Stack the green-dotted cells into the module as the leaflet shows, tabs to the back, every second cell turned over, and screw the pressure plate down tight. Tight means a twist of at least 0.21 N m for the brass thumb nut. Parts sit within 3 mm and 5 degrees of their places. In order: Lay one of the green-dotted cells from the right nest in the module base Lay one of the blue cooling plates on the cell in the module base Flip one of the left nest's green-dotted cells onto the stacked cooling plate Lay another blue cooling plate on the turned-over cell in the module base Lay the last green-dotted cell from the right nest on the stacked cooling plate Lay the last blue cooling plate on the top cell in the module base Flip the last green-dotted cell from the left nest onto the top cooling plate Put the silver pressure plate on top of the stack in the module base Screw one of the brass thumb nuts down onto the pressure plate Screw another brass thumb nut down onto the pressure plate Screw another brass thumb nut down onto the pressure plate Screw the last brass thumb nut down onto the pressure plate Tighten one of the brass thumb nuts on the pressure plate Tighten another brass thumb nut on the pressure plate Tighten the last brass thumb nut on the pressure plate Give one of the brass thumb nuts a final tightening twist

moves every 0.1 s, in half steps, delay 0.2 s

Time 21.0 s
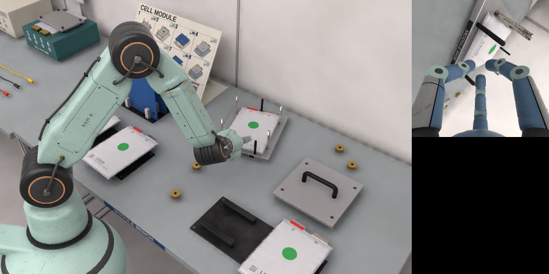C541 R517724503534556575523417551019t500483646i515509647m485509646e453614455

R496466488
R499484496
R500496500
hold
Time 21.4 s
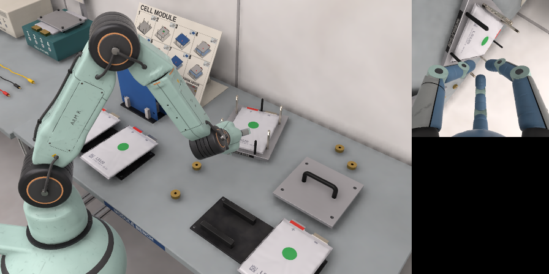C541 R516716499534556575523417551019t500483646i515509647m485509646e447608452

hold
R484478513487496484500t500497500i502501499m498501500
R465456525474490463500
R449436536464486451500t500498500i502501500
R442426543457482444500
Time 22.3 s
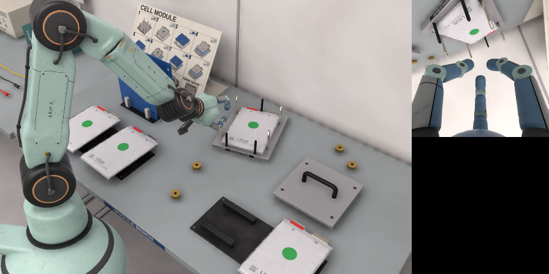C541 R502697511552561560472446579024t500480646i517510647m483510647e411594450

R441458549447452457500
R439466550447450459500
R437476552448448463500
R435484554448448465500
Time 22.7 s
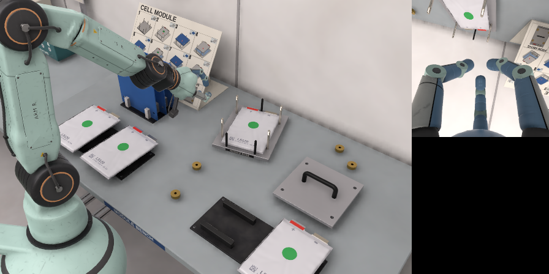C541 R488686521555565553435494575024t500480646i517510647m483510647e400592444

R436492556449448467500
R430496559445446472500
R425500566444446478500
R420506571445448484500
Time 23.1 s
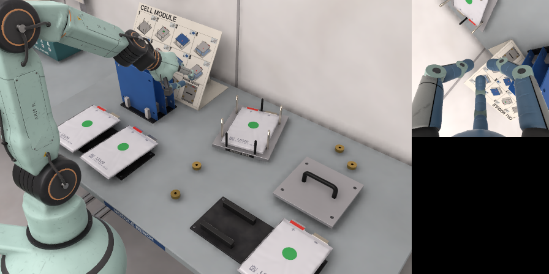C541 R476682531553570548417534544024t500480646i517510647m483510647e399592442

R416508575445450494500
R413510578446452506500
R413510578450450516500
R414508576453446523500
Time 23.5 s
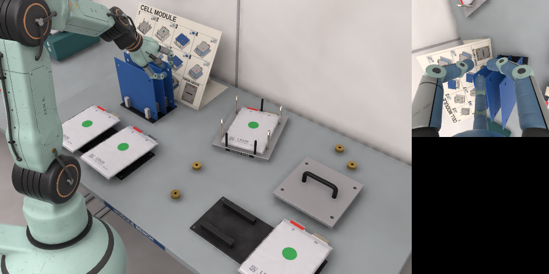C541 R456684548544584532415551484024t500480646i517510647m483510647e404595456

R420510571462446528500
R427512566468450529500
R447510550477462524500
R470506531487476518500
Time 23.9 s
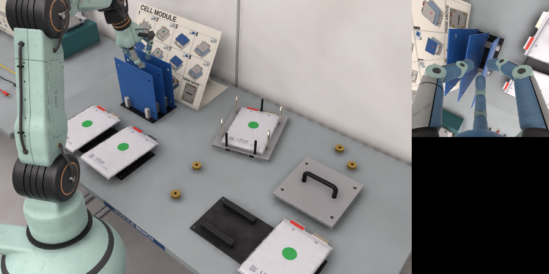C541 R436686564519597515425524438024t500480646i517510647m483510647e407603475

R488502514496488511500
hold
R502500500500500500500
hold
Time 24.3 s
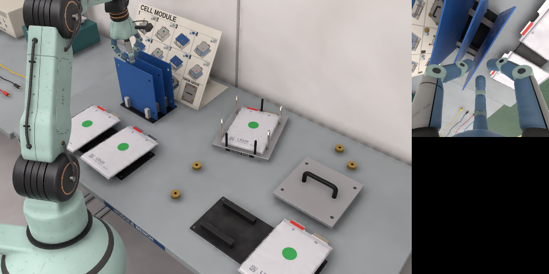C541 R429687570507599508434510425024t500480646i517510647m483510647e408607481

hold
hold
hold
hold
hold
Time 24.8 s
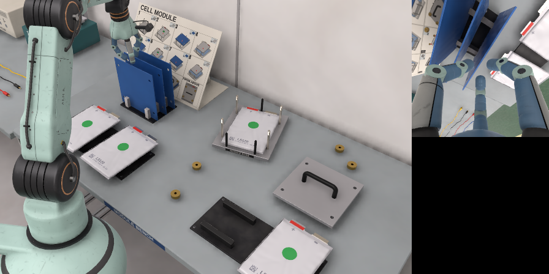C541 R430687569507600507434510426024t500480646i517510647m483510647e408607482

R502500500
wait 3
R498516498
R495532497
R495542497
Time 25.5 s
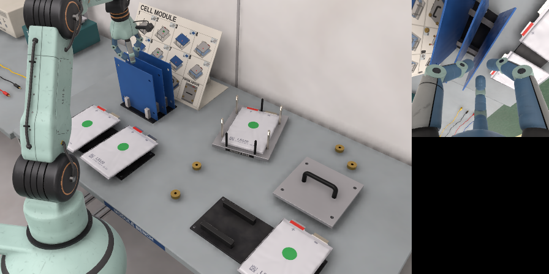C541 R430688569507599507434510426024t500480646i517510647m483510647e408607482

R495546497
R498544498
R500540500
R500530500
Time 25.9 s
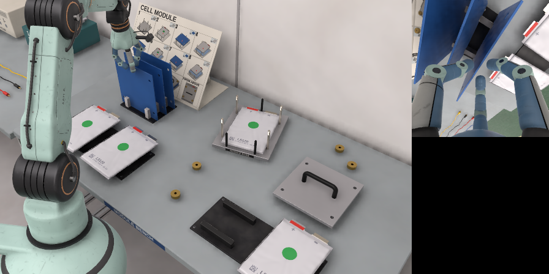C541 R429698569507599507434510425024t500480646i517510647m483510647e408608483

R500518500
hold
hold
R500500500
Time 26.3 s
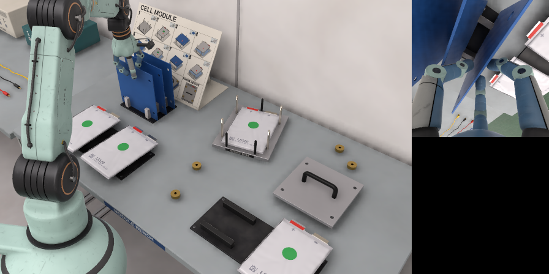C541 R429703569507600507434510425024t500480646i517510647m483510647e408609484

hold
Rt500505500i495497500m504497500
hold
Rt500505500i495497500m504497500
Rt500505500i495497500m505497500
Rt500505500i495497500
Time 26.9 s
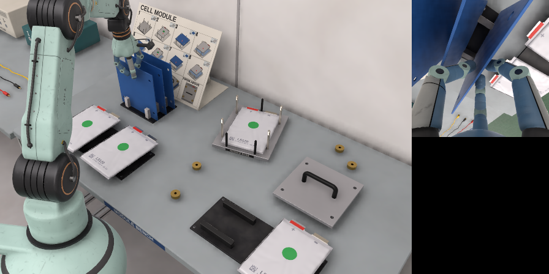C541 R429703569507599507434510426015t500485646i513507647m486508647e408609484

Rt500505500i495497500m505498500
Rt500505500i494497499m505497500
Rt500499500i499499499m505497500
Rm505496499
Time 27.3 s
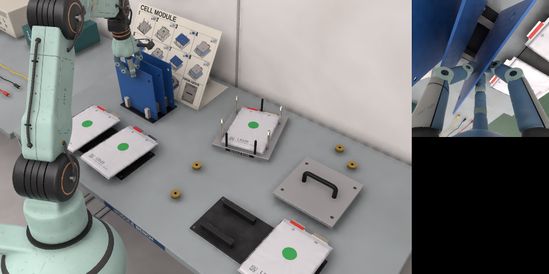C541 R429703569507599507434510426005t500489647i509505648m491506647e408609484

Rt500507497i493495496m507495496
Rt500517492i481489488m517490487
Rt500525485i472484478m525485477
Rt500525484i471483475m527483475
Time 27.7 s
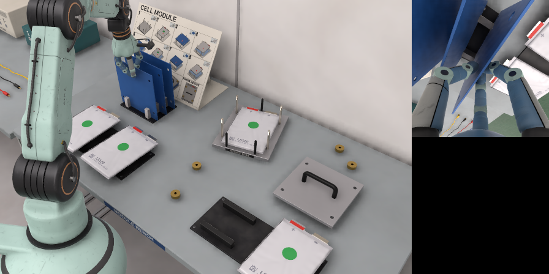C541 R429703569507600507434510426001t500490647i506504646m494504647e408609484

R500496500i472483476
R500482500m526484476
R500464500
R501446496
R502432490
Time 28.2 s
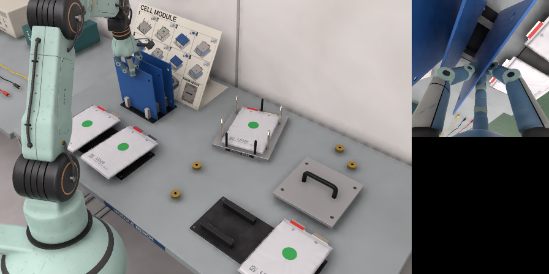C541 R429700569507600507434510426000t500491646i505504646m495504646e408609483

R507430469498504500500
R516438447496510501500
R529452423496520501500
R539466407494532501500
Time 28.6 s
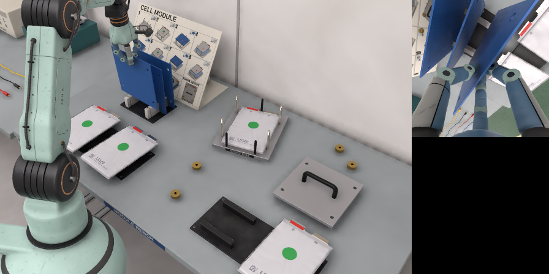C541 R430687564507600506432509427000t500491646i505504646m495504646e408604476

R547476410496552503500
R551482422498572502500
R551488436498584502500
R551490446500590502500
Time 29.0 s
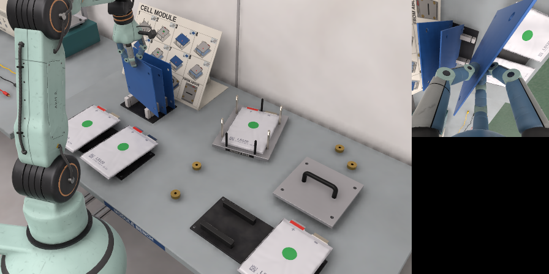C541 R439680545506600503413507452000t500491646i505504646m495504646e407597462

R548490454500592502500
R546490459500592502500
R547492463502592502500
R547492463502594502500
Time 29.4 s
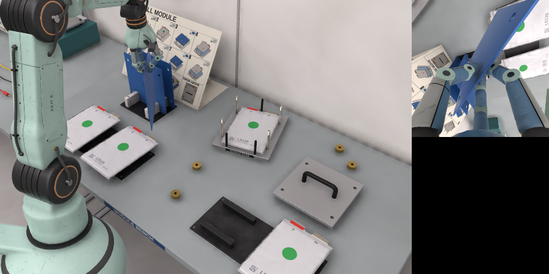C541 R450678533504600499402505518000t500491646i505504646m495504646e408596458

R545492463500592500500
R543492465500592500500
R545492463502592500500
R547492463502592500500
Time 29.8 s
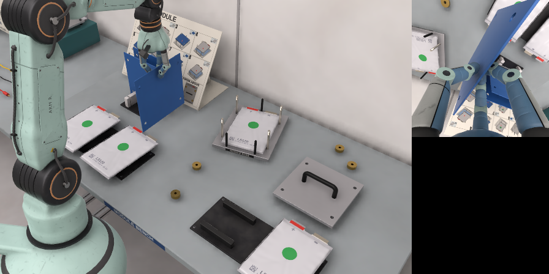C541 R460676525503600498437503578000t500491646i505504646m495504646e409596456

R547490461502592502500
R549490460500592502500
R550490456500592500500
R552492456502590498500
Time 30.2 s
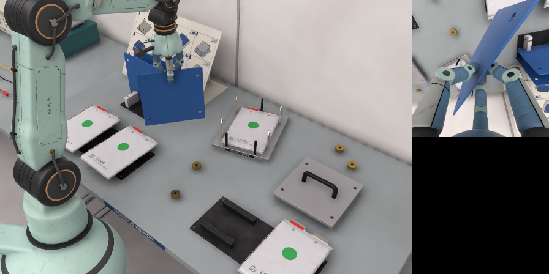C541 R470675516500600499503501600000t500491646i505504646m495504646e411596455

R552492458505580493500
R553490462506566487500
R545492477510542474500
R535496491515520463500
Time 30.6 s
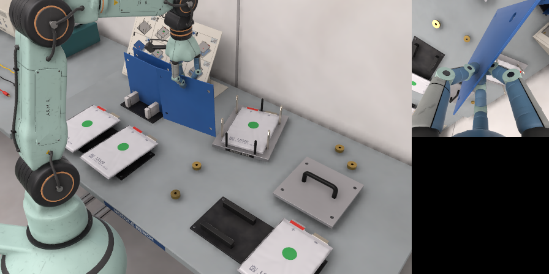C541 R482673507503600501563497578000t500491646i505504646m495504646e412595453

R526500500518512459500
R521502505520514461500
R517504508525522466500
R518504509530528471500
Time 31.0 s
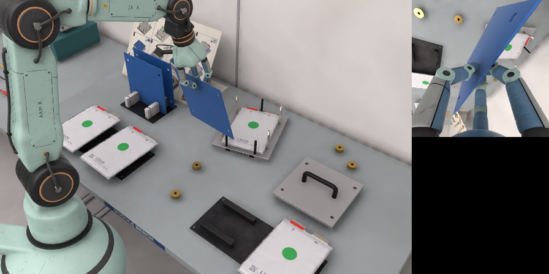C541 R490673505529595510572471563000t500491646i505504646m495504646e404593447

R522508509534522471500
R524514511536510468500
R530520512533494465500
R536526513528482459500
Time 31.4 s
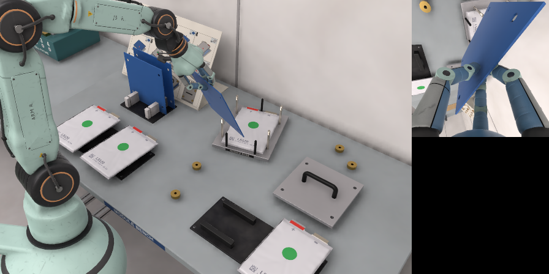C541 R496675507552582524572443540000t500491646i505504646m495504646e399592443

R540532512528478457500
R543538514530474457500
R545544516532470457500
R547548515533468461500
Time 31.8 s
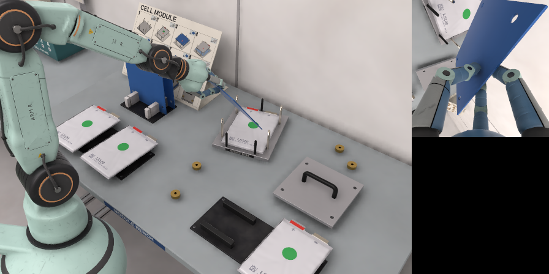C541 R505680511568557547547418531000t500491646i505504646m495505646e405593447

R547554515533466465500
R543560516533466467500
R541570516538464468500
R539576514540464470500
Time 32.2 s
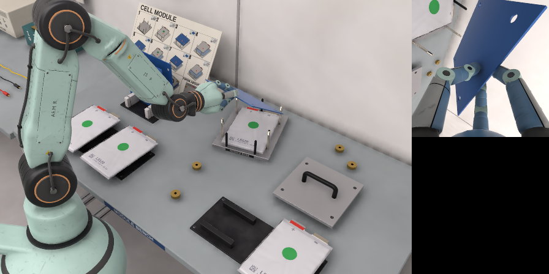C541 R515691515565524572517403517000t500491646i505505646m495505646e435604459

R534580509539468474500
R525574506535474479500
R515556506526482484500
R509534503517488489500
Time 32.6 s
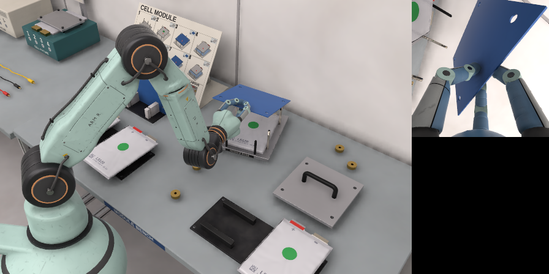C541 R523706518547492588497400492000t500491646i505505646m495505646e468633464

R502514500
hold
hold
R500498502504500497500
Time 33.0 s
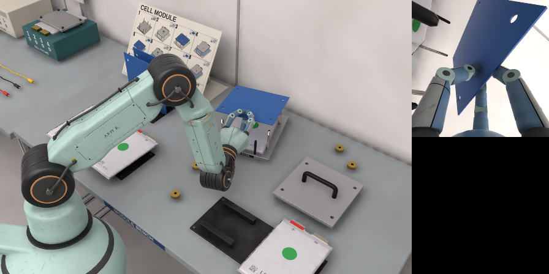C541 R525712518539480590492402482000t500491646i505505646m495505646e474642464

hold
hold
R498506498
R498516498
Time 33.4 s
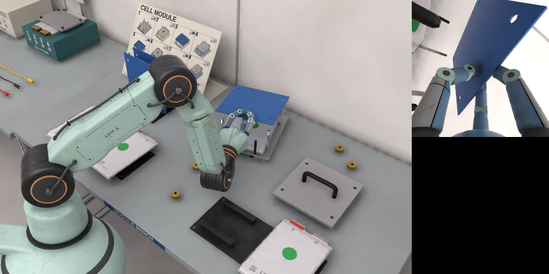C541 R525712519539479590491402481000t500491646i505505646m495505646e474642465

R500520498502500502500
R500520498502498502500
R498514498
R500512500
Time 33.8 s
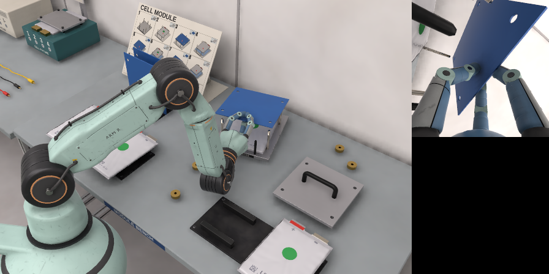C541 R524716518539479590492402481000t500491646i505505646m495505646e476646465

R500510500
R500508500
R500508500
R500506498
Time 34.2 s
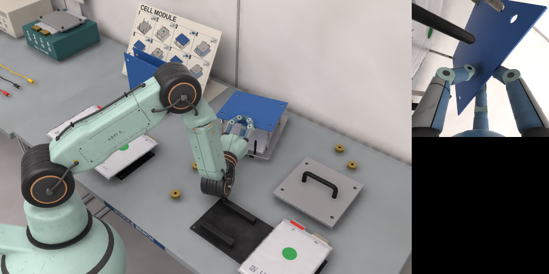C541 R524718518539479590493402480000t500491646i505505646m495505646e477648465

R497504496498500500500
R497502496494500503500
R497500496489500506500
R497500496483500507500
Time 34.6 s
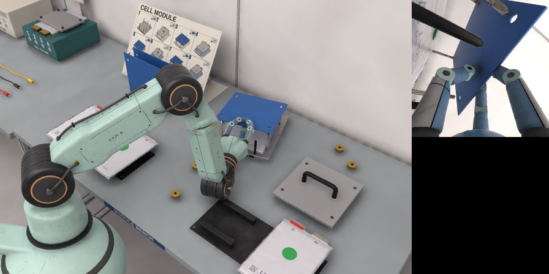C541 R524720518539481590493402482000t500491646i505505646m495505646e477648465

R499502496479500509500
R500504498477500509500
R500506498481500507500
R497508496485500506500
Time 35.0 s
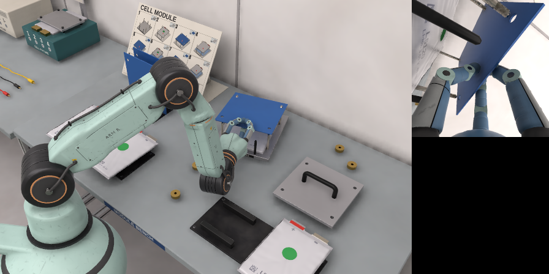C541 R524721518540495592499400495000t500491646i505504646m495504646e473640463

R497510496491500505500
R497510496494500503500
R500508498496500503500
R500504498496500503500
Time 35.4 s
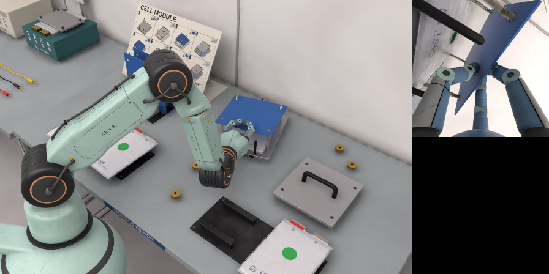C541 R524723518540505592503400504000t500491646i505504646m495504646e472638463

hold
hold
R498504498494500503500
R498508498487500506500
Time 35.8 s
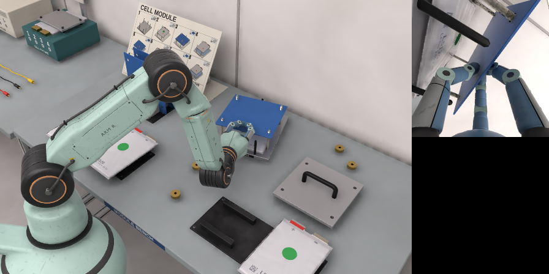C541 R524724518539507592504400506000t500491646i505504646m495504646e472637463

R498508498481500507500
R500508500479500507500
R500506502479500509500
R500506502479500511500
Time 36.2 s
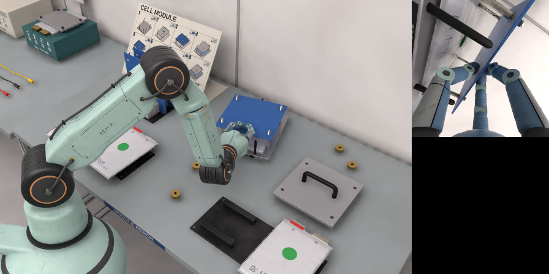C541 R524726518539518590508402516000t500490647i505504646m495504646e469633462

R501508504479500509500
R499510506481500509500
R501510506487500506500
R503510506490500503500
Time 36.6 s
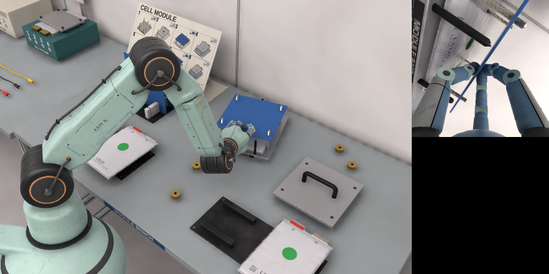C541 R524726518538531587513405529000t500491647i504506646m495506646e464627462

R503512504
hold
R500508498
R500512498m526483477
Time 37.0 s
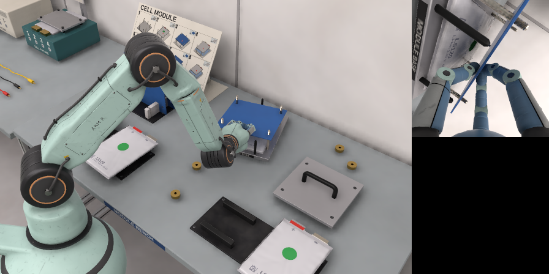C541 R524727519537536586515407533000t500490647i505504646m495505645e464626462

R500520500
R502528500
R502520500
R500514500
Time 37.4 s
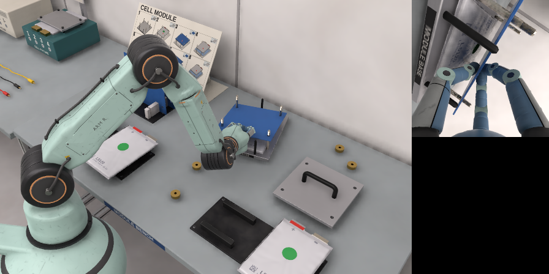C541 R524731519537536586515407533000t500490647i504505646m495505645e466629463

R498508500
hold
hold
R500500500
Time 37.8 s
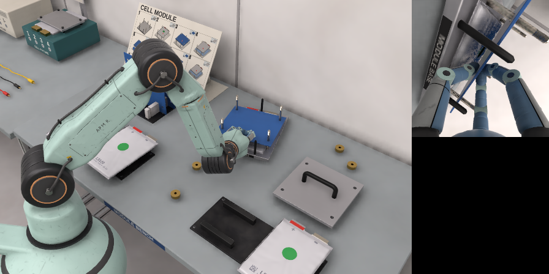C541 R524733518537536586515407533000t500490647i504505646m495505645e467631463

R500502500498500502500
Rt500518489i481487484m520487485
R500500500t500506496i495495495m506495495
Rt500498499i506501500m495501500
Rt500497499i507502501m494502501
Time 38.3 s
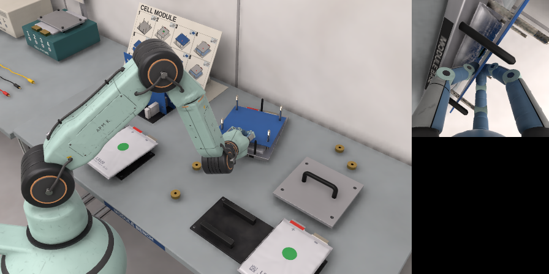C541 R524734518537537585516407533000t500489647i505504646m494504646e467631463

R500500500
Rt500498500i504502501
R497502492
R491502483
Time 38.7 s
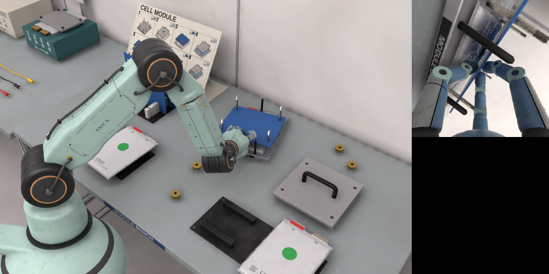C541 R524733519537537585516407534009t500487646i511506646m489506646e466630463

R490502475
R487500470
R484496462
R481490456
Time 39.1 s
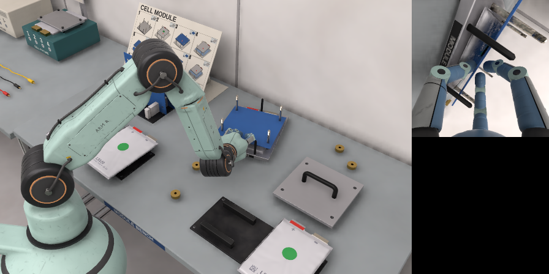C541 R523734514537538585516407534012t500484647i512507646m489506646e467630462

R479474453t500502499
R480456450t500501500
R484440460t500501500
R487434470
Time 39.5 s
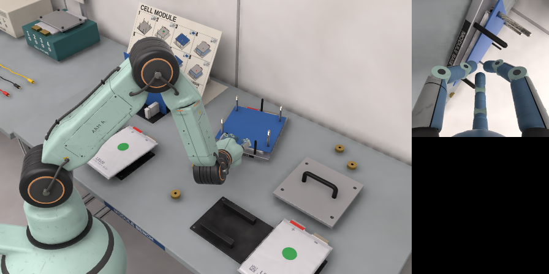C541 R518728503537537585516407534011t500486646i512507646m489506646e464623455

R491448479
R494468487
R499484494
hold
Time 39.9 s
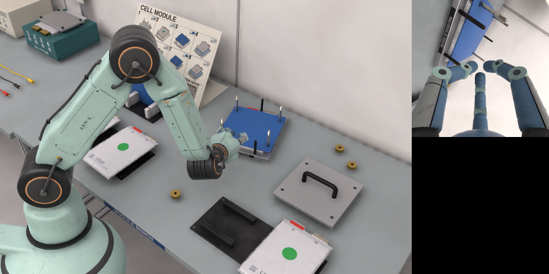C541 R515717498537537585516407534011t500486646i512507646m489506646e456615450

R500500500
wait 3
R468496503490498500500t500488500i510506500m489507500
R432492506478494499500
R405488512467490497500t500490500i509505500
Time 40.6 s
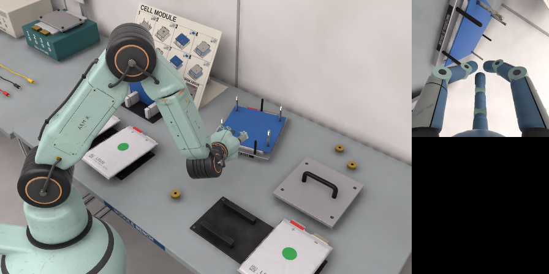C541 R516716498537537585516407534011t500486646i512507646m489506646e456614450

R392490518459484494500
R387494529452476487500
R393496538446470480500
R400498545444466474500
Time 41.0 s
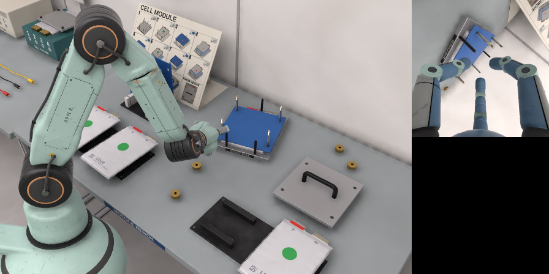C541 R493715501531558575508420559035t500474647i522513646m478513646e430600453

R399500554443462470500
R393502555445460468500
R394502546451462467500
R419504528464472477500
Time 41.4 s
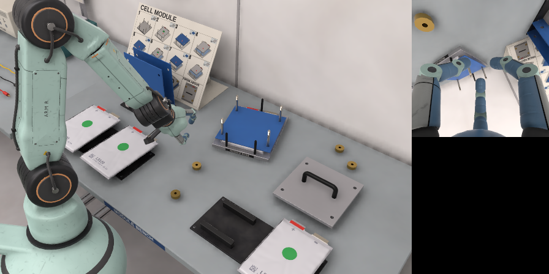C541 R470715511529580553475453584036t500474647i522513646m478513646e407594451

R455506513482484489500
R475506510491490493500
R477506508493492493500
R473504506493492491500
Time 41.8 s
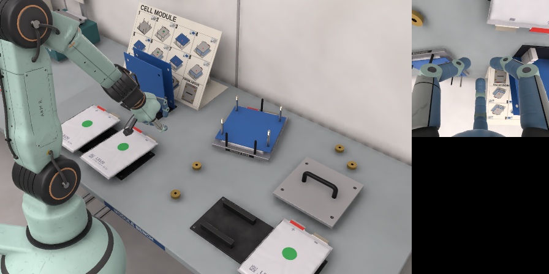C541 R456715516533585540453478586036t500474647i522513646m478513646e403593448

R473504506491490491500
R475502506491490493500
R475502506491492493500
R471502506491490491500
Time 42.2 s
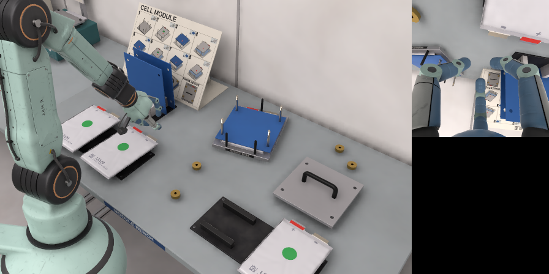C541 R451716518536586537447486584036t500474647i522513646m478513646e402593448

R439504509481476483500
R399506511469462468500
R378506510465454459500
R378506506469448454500
